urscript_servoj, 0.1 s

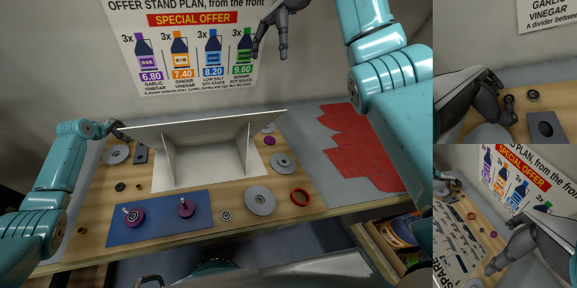R joints 94 23 -32 56 63 -111 9, 579 -232 361, -33 15 -93, 90 34 -26, 96, tips 15 -12 123, 21 106 124, 4 106 125. L joints 45 21 -13 63 33 -56 30, 671 285 32, 17 -44 -88, -94 -35 0, 26, tips 16 -19 106, 16 -75 108, 6 -44 74. Torso joints 353. Base. Camera 130 -13 526, 65 -11 -75, -16 -99 0
servoj([1.6415, 0.4030, -0.5668, 0.9697, 1.0981, -1.9332, 0.1589]) # right
rq_move(0) # right
set_thumb([0.015, -0.012, 0.123]) # right
set_index([0.021, 0.106, 0.124]) # right
set_middle([0.004, 0.106, 0.125]) # right
servoj([0.7883, 0.3592, -0.2203, 1.1032, 0.5681, -0.9765, 0.5179]) # left
rq_move(187) # left
set_thumb([0.016, -0.019, 0.106]) # left
set_index([0.016, -0.075, 0.108]) # left
set_middle([0.006, -0.044, 0.074]) # left
set_torso([0.353])
set_base([0.000, 0.000, 0.0000])

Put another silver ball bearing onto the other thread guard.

servoj([0.7871, 0.3375, -0.2280, 1.0524, 0.5592, -0.9264, 0.5051]) # left
